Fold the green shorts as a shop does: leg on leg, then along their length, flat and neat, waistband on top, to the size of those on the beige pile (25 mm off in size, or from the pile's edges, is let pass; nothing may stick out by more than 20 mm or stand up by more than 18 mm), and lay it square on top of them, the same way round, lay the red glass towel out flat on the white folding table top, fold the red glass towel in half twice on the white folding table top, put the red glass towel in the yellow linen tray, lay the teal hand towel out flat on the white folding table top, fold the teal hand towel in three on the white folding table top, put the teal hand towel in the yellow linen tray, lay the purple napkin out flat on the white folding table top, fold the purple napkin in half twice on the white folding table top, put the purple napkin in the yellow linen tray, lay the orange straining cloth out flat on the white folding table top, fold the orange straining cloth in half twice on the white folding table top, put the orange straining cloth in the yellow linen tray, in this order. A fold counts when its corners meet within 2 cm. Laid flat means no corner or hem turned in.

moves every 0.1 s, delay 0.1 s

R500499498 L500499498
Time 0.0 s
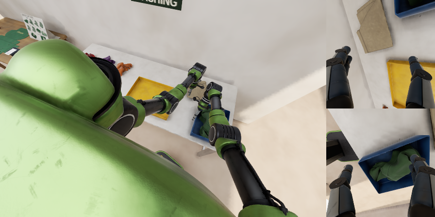C562 R571700345500600500564500577126t500425646i512574647m488574647e565620276 L568693401530588537444548432126t500575645i512426647m488426647e505630324 E539562

E509490
E529465
E555434
E574412
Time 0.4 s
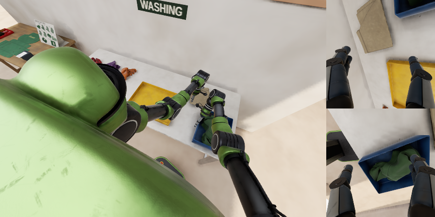C560 R575701342500600500566500575126t500425646i512574647m488574647e566621273 L574693397532588536441548434126t500575645i512426647m488426647e509631323 E543558

E577408
E561427
hold
hold
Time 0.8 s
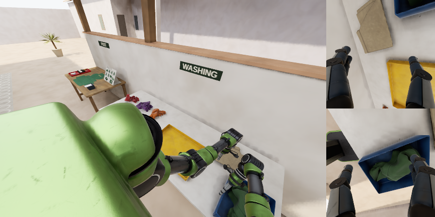C539 R605709313500600500585500552126t500425646i512574647m488574647e577629250 L620701366541588525425548454126t500575645i512426647m488426647e537639314 E560537

hold
hold
hold
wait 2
R502499497502502499500t500502501i500498501m500498501 L493497500499497498500
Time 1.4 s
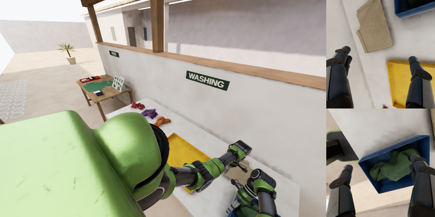C536 R609711304500600500588500548126t500425646i512574647m488574647e578631242 L627704356542588523423548458126t500575645i512426647m488426647e540641309 E562535

R505499495504505498500t500507503i500495502m500495502 L486495501498494496500
R510498492507509496500t500504501i500497501m500497501 L476493502495489494500
R514497491509512494500t500513504i500490503m500490503 L470491502494486492500
R516497489510514493500t500500499i500501499m500501499 L466490503493484490500
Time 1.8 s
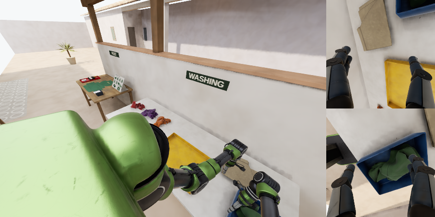C536 R611711303503600505591495541123t500430647i512570648m488570648e576636238 L621703357544587523429550450126t500575645i512426647m488426647e535645308 E562535

R516497488511514493500t500508502i500494502m500494502 L465490503493484489500
R515498487511514494500t500495497i500503498m500503498 L465489504493483489500
R515498487511514494500t500498497i500500498m500500498 L466490504492483490500
R515498487511514494500t500497497 L466490503492483490500
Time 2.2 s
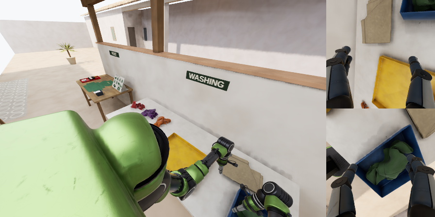C536 R618711300513598516596484524116t500434648i512567649m488567649e574646228 L610699359550582526448553433126t500575645i512426647m488426647e523654306 E562535

R515497486511514493500t500501498i500499498m500499498 L466490503492484490500
R514496485511514493500t500503499i500497499m500497499 L466489502493484490500
R513496484510515494500t500507501i500495501m500495501 L466489502493484490500
R513496484508516498500t500503500i500497500m500497500 L466489502492484490500
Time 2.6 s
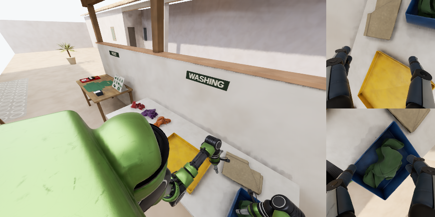C536 R623710295524594526597474505114t500434645i512565646m488565646e569653218 L598696360554579529469551420126t500575645i512426647m488426647e511659302 E562535

R513495484504517502500t500507501i500494501m500494501 L467489503491485491500
R514494484502518505500t500517502i500486502m500486502 L467489503491486492500
R514494483501519507500t500503500i500496500m500496500 L468489503491487493500
R514494482500519508500t500502500 L468490502491487493500
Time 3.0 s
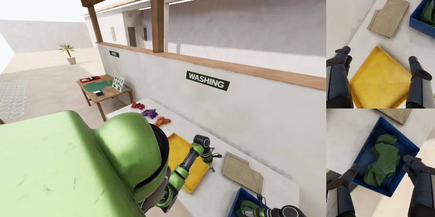C536 R629708290527593525596477483093t500446647i512556648m488556648e568656213 L587692362557576531490544411126t500575645i512426647m488426647e502663298 E562535

R513492481500519509500t500507500i500494500m500494500 L467489502490487492500
R512491480500519508500t500499499i500501499m500501499 L467489502490487492500
R511490479500520508500t500509500i500493500m500493500 L467488502491487492500
R511490478500519508500t500496499i500501499m500501499 L467488502491487492500
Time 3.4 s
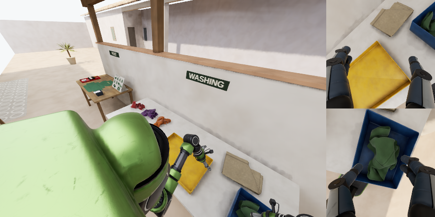C536 R633705284523595519591486461088t500448647i512554648m488554648e570655210 L575688363560574531508533406126t500575645i512426647m488426647e495664293 E562535

R511489478500519508500t500506500i500496500m500496500 L467488502491487492500
R511488478500519508500t500497499i500500499m500500499 L468488502490487493500
R510488478500519508500t500499499i500498499m500498499 L469488501490487493500
R508489480500516507500t500503500i500497500m500497500 L474490501492489494500
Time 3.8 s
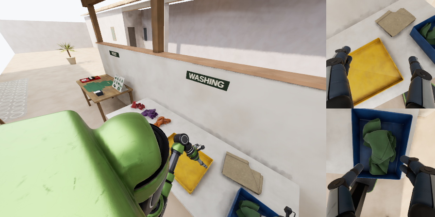C536 R637702276517598514580495441084t500450646i512551647m488551647e572656207 L564684364561572533526521406126t500575645i512426647m488426647e490665288 E562535

R505492484500512506500t500499500i500499500m500499500 L479492500494491495500
R503495490500507503500t500499500 L488495500
R501497495i500501500m500501500
R500498498500501500500 L498499499
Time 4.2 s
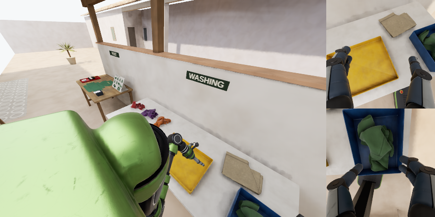C536 R639699272512598512572500430084t500449646i512550647m488550647e573656205 L558682364562571534536513407126t500575645i512426647m488426647e487666285 E562535

hold
hold
hold
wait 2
R499499498 L498499499
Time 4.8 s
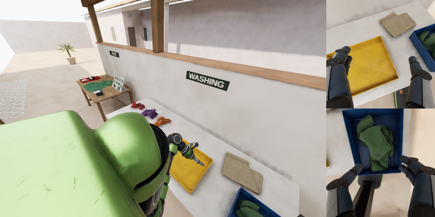C536 R639699271512598512571500430085t500448646i512550647m488550647e573656205 L557682364562571534536513408126t500575645i512426647m488426647e487666284 E562535

hold
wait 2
E498501
E483506
E455514
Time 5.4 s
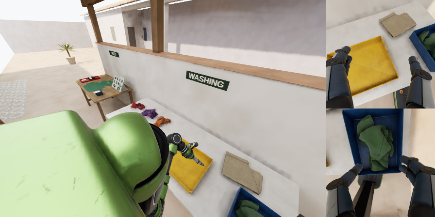C536 R639699271512598512571500430085t500448646i512550647m488550647e573656205 L557682364562571534536513408126t500575645i512426647m488426647e487666284 E562535

E421525
L500499498 E390534
E371541
E365542
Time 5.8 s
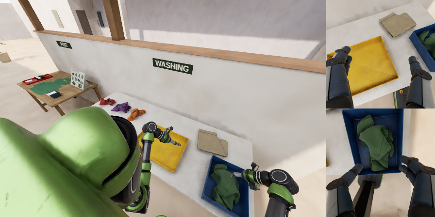C540 R621695309509598515587500451085t500448646i512550647m488550647e575653228 L518678377551571549559513420126t500575645i512426647m488426647e471662281 E542541

E375539
E399532
E434521
hold
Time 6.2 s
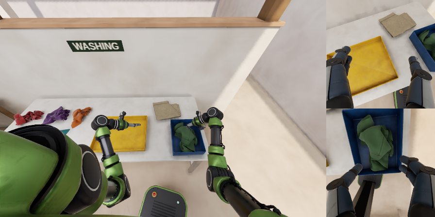C549 R561692364500598517600500503085t500448646i512550647m488550647e563649270 L437675368518571568592513462126t500575645i512426647m488426647e446659262 E512551

L500499499
hold
hold
hold
hold
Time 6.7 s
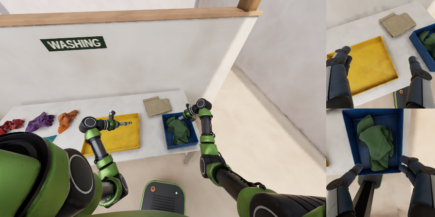C552 R546690370498598517599500515085t500448646i512550647m488550647e560647277 L423672360510571570596513473126t500575645i512426647m488426647e445656256 E508552

hold
R500501499 L500501499
R500506499e500507501 L500506499e500507500
R500514499e500514501 L500514499e500515500
R501521498e500522501 L501521498e500522500
R501527499e500525500 L501527499e500525500
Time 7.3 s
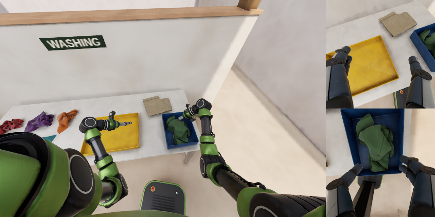C552 R541693368498598517599500515085t500448646i512550647m488550647e554649275 L418676358510571570596513473126t500575645i512426647m488426647e440659253 E508552

R501531499e500526500 L501531499e501526499
R500530499e500526500 L500530499e500526499
R500527499e500525500 L500526498e500526500
R500525499e500525501 L500524498e500526500
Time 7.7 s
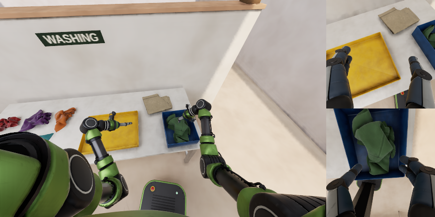C553 R547695367498598517599500515085t500448646i512550647m488550647e560649274 L423678357510571570596513473126t500575645i512426647m488426647e446659252 E508552

R500525499e500525501 L500524499e500526501
R501525499e500525501 L500525499e500526501
R501524499e500525501 L500525499e500526501
R501524499e500525501 L501525499e500526500
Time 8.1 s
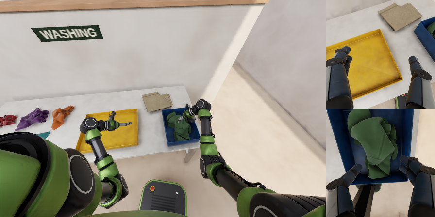C552 R545696369498598517599500515085t500448646i512550647m488550647e559650277 L422678359510571570596513474126t500575645i512426647m488426647e445659254 E508552

R500523499e500525501 L501524499e500526501
R500523499e500525501 L501523499e500526501
R500524499e500525501 L500523499e499526501
R500525499e500525501 L500524499e500526501
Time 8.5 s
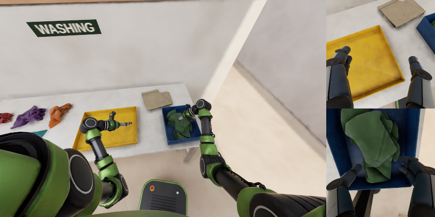C552 R543692366498598517599500515085t500448646i512550647m488550647e556646273 L419674356510571570596513473126t500575645i512426647m488426647e441656252 E508552

R500523499e500525501 L500523499e499526501
R500518499e500524501 L500518499e499525502
R501510499 L500511499
R501504499
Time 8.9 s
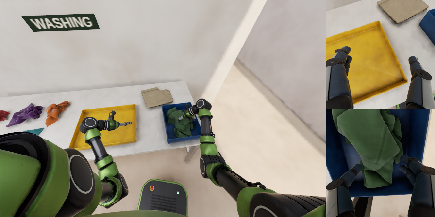C552 R546693371498598517599500515085t500448646i512550647m488550647e559648278 L423675360510571570596513473126t500575645i512426647m488426647e445658256 E508552

hold
hold
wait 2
R498506496
R495513493499500500500 L501499499
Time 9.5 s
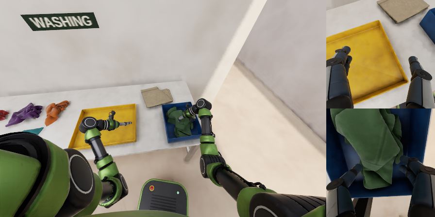C552 R548692370497598517599500516085t500448646i512550647m488550647e562648278 L424674359509571570596513474126t500575645i512426647m488426647e447658255 E508552

R491523488498501500500
R489528486498501500500
R490528486498500500500
R492522489498500500500
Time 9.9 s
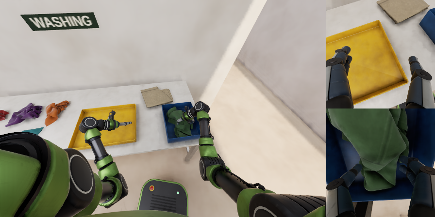C552 R545698367498599515599500515085t500448646i512550647m488550647e561650275 L424674359509571570596513474126t500575645i512426647m488426647e447658255 E508552

R495513493
hold
hold
hold
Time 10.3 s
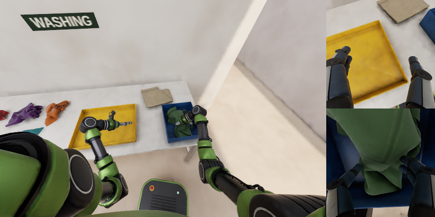C552 R543704365498599514599500515085t500448646i512550647m488550647e560651273 L424674359509571570596513474126t500575645i512426647m488426647e447658255 E508552

hold
R501501499
R501503500
R500505500
R500506500
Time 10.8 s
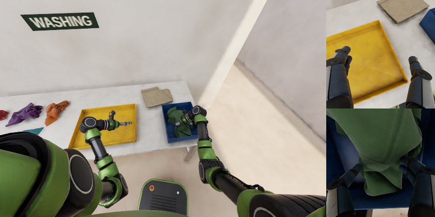C552 R543705365498599513599500515085t500448646i512550647m488550647e560651273 L424674359509571570596513474126t500575645i512426647m488426647e447658255 E508552

R500507500
R500507500
R500507499
R500506499
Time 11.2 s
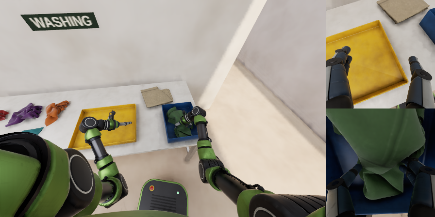C552 R543708365498599513599500515085t500448646i512550647m488550647e560650273 L424674359509571570596513474126t500575645i512426647m488426647e447658255 E508552

R500506499
R500507500
R500507500
R500507500
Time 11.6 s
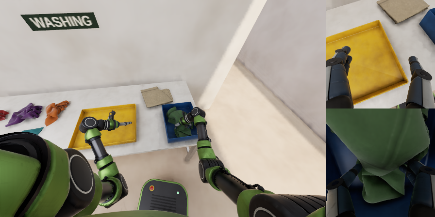C552 R543710365498599513599500515085t500448646i512550647m488550647e560650274 L424674359509571570596513474126t500575645i512426647m488426647e447658255 E508552

R500506500
R500506500
R500506500
hold
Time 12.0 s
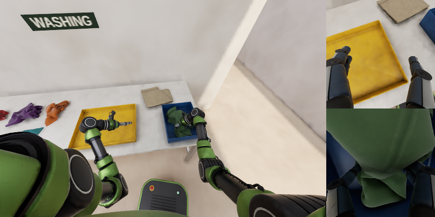C552 R543713365498599514599500515085t500448646i512550647m488550647e560650274 L424674359509571570596513474126t500575645i512426647m488426647e447658255 E508552

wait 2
Ri500499500m500499500
Rt500505500i500495500m500495500
Ri500494500m500494500
Rt500512500i500488500m500488500
Rt500512500i500488500m500488500
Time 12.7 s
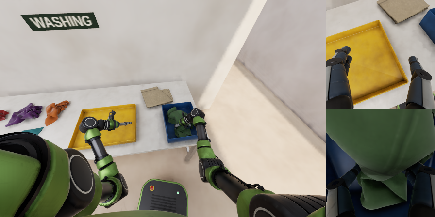C552 R542713366498599514599500515080t500451646i512548647m488547647e560650274 L424674359509571570596513474126t500575645i512426647m488426647e447658255 E508552

Rt500512500i500488500m500488500
Rt500512500i500488500m500488500
Rt500512500i500488500m500488500
Rt500509500i500492500m500492500
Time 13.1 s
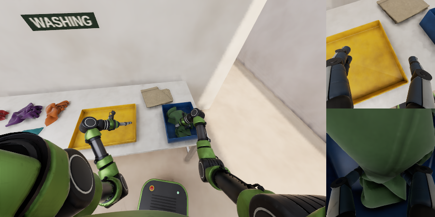C552 R542713366498599514599500515056t500462646i512537647m488534647e560650274 L424674359509571570596513474126t500575645i512426647m488426647e447658255 E508552

Rm500495500
Rt500506500i500494500m500495500
Rt500506500m500494500
Rt500506500i500494500
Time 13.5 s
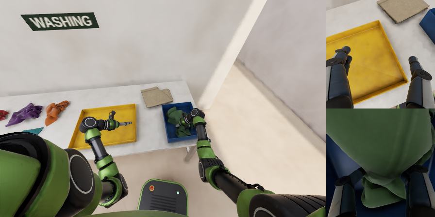C552 R542713366498599514599500515040t500471646i512530647m488526647e560650274 L424674359509571570596513474126t500575645i512426647m488426647e447658255 E508552

Rt500507499i500494499m500494499
Rt500507499i500493499m500494499
Rt500507499i500493499m500494499
Rm500494500
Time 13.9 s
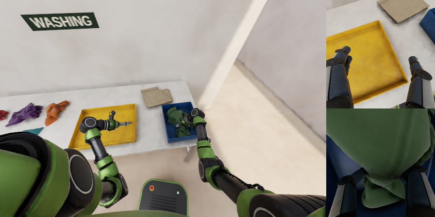C552 R542713366498599514599500515031t500475646i512525647m488522647e560650274 L424674359509571570596513474126t500575645i512426647m488426647e447658255 E508552

Rt500501500i500494500
Ri500494500m500494500
Rm500493499
R500499499i500493499m500493499
R500494498i500493499m500493499
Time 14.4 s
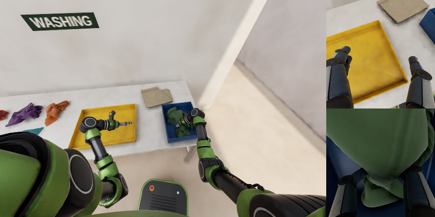C552 R543713366498599514599500515027t500475646i512521648m488517647e560650274 L424674359509571570596513474126t500575645i512426647m488426647e447658255 E508552

R500486498t500502499i500493499m500493499
R500476498i500493499m500493499
R499467498i500494499m500494499
R499463497i500494500m500494500
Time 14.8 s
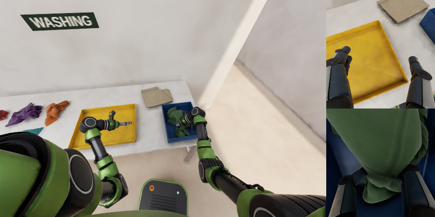C552 R542708365498599514599500515020t500476646i512515647m488511647e560650274 L424674359509571570596513474126t500575645i512426647m488426647e447658255 E508552

R499462497i500495500m500495500
R500462496501500500500i500495500m500495500
R499461496503500500500i500494500m500494500
R499461495506500501500i500494500m500494500
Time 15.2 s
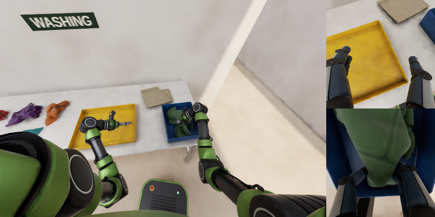C552 R542695364498599515599500515014t500476645i512510647m488506647e560651273 L424674359509571570596513474126t500575645i512426647m488426647e447658255 E508552

R499461494510500502500i500494500
R500462494512500502500i500493499
R500463493513500502500t500505499i500495498m500495498
R500462494513499502500t500518494i500487493m500486493
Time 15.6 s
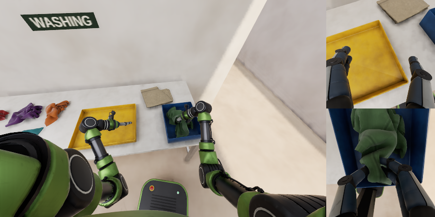C552 R542681363496596526599500515009t500477645i512503647m488501647e560652269 L424674359509571570596513474126t500575645i512426647m488426647e447658255 E508552

R499463494512499502500t500529487i500480488m500478487
R500468495510500501500t500529485i500478487m500478486
R500476496508500501500i500480488
R500485497m500480487
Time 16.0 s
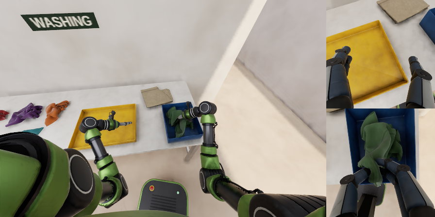C552 R541669362494592539599500516000t500484643i512498644m488496645e560654264 L424674359509571570596513474126t500575645i512426647m488426647e447658255 E508552

hold
hold
hold
hold
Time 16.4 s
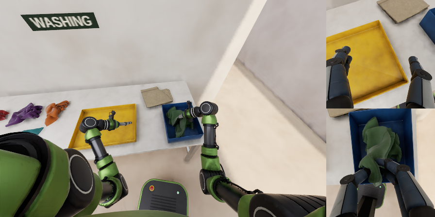C552 R541667361494591542599500516000t500484643i512498644m488496645e560654263 L424674359509571570596513474126t500575645i512426647m488426647e447658255 E508552

hold
hold
R500498499501500500500
R500492500502500501500
R500483502504500501500
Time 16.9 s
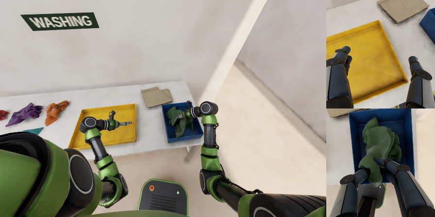C552 R541666362494590542599500516000t500484643i512498644m488496645e560654263 L424674359509571570596513474126t500575645i512426647m488426647e447658255 E508552

R499470504507500501500
R499461505510500501500
R498456506511500502500
R499455506512500502500
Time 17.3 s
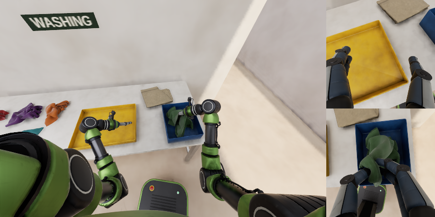C552 R541656363492586550599500516000t500484643i512498644m488496645e560654265 L424674359509571570596513474126t500575645i512426647m488426647e447658255 E508552

R499454506512500502500
R499454507512500502500
R498453507512500502500
R498454506512500502500
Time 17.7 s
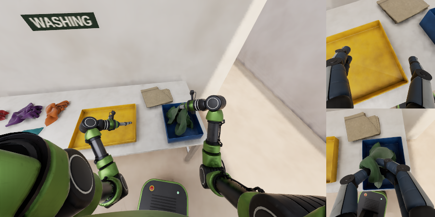C552 R540640366490578562599500516000t500485643i512498644m488496645e561653268 L424674359509571570596513474126t500575645i512426647m488426647e447658255 E508552

R498454506512500502500
R497454506512500502500
R497453506512500502500
R496453506512500502500
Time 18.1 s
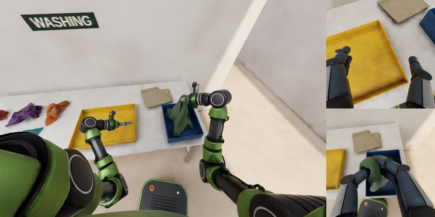C552 R539624369489569572599500516000t500485643i512497644m488496645e561650274 L424674359509571570596513474126t500575645i512426647m488426647e447658255 E508552

R496454505512500502500
R495454505512500502500
R495453505513500502500
R494453505513500502500
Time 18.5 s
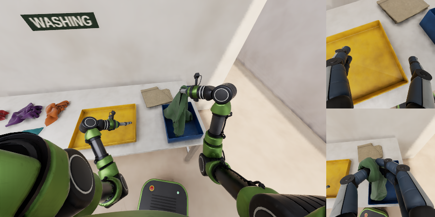C552 R537608372487558581599500516000t500485643i512497644m488496645e561647280 L424674359509571570596513474126t500575645i512426647m488426647e447658255 E508552

R494453505513500502500
R493454504513500502500
R492454504513500502500
R492455504513500502500
